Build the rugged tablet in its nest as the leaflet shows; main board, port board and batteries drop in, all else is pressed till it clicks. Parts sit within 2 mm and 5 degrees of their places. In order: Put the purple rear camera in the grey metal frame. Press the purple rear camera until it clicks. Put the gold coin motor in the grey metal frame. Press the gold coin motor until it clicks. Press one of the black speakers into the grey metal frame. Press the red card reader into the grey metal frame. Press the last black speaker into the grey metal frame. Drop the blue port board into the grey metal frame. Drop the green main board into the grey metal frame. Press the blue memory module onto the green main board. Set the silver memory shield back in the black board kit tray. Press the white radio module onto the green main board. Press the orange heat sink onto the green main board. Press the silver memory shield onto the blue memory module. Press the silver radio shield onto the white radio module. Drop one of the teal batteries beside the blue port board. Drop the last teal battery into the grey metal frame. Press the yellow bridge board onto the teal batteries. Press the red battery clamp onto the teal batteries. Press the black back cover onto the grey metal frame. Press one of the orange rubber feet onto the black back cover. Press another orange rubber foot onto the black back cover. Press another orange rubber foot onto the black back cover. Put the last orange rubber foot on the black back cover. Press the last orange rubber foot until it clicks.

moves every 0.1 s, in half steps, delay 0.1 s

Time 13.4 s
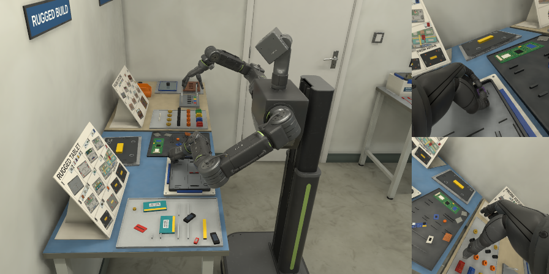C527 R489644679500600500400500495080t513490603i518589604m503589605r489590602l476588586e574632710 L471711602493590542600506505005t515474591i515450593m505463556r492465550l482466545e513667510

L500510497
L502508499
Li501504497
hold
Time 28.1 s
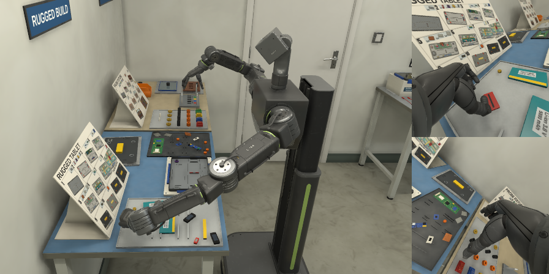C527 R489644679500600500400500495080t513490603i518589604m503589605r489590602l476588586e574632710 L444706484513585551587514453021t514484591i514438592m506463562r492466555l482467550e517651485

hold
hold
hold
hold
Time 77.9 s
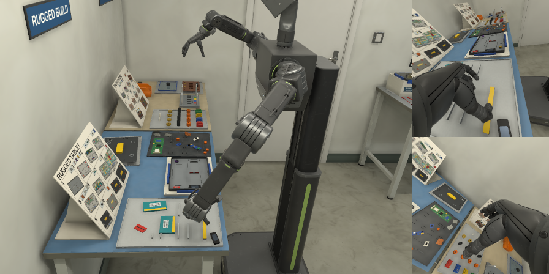C527 R489601679500600500400500495080t513490603i518589604m503589605r489590602l476588586e574588710 L505704485539589524550501414040t513496597i513425598m506463562r492466555l482467550e537607466

L542506423501540492500
L528508450499526493500
L518510472499516496500
L510508487
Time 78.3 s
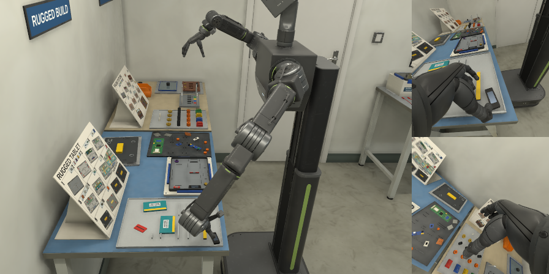C527 R489601679500600500400500495080t513490603i518589604m503589605r489590602l476588586e574588710 L511705473547587516532501405040t513496597i513425598m506463562r492466555l482467550e537614469

hold
hold
hold
hold
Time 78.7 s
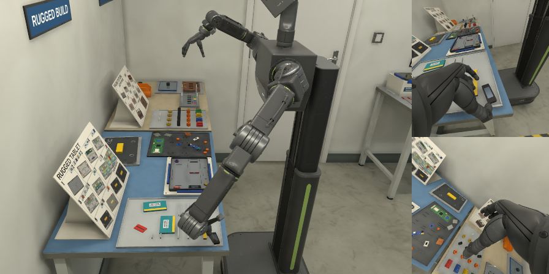C527 R489601679500600500400500495080t513490603i518589604m503589605r489590602l476588586e574588710 L512706472548586515529500404040t513496597i513425598m506463562r492466555l482467550e536615470

L507504505
L512512511500502500500
L518522519500504500500
L522532520e508522506
L517534517500504500500e506530513
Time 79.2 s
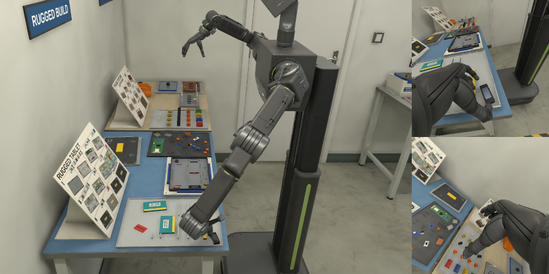C527 R489601679500600500400500495080t513490603i518589604m503589605r489590602l476588586e574588710 L514708474548586514528500404040t513496597i513425598m506463562r492466555l482467550e537616470

L512534511
L507526505
L505518503
hold
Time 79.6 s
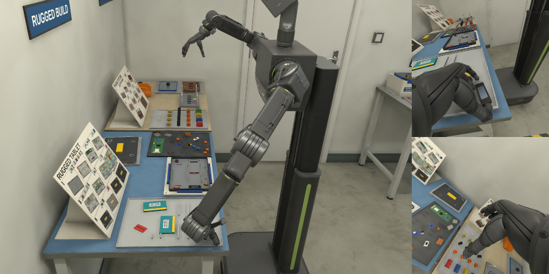C527 R489601679500600500400500495080t513490603i518589604m503589605r489590602l476588586e574588710 L515713475549586514527500404040t513496597i513425598m506463562r492466555l482467550e537621473

L501504502
hold
hold
hold
L502502499
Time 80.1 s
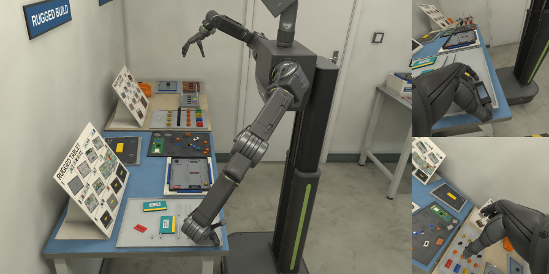C527 R489601679500600500400500495080t513490603i518589604m503589605r489590602l476588586e574588710 L515714476549586513527500404040t513496597i513425598m506463562r492466555l482467550e537622473

L502504499t500497497i500503497
L502506499t500495494i500505494
L502506499
L503506500t500496497i500504496
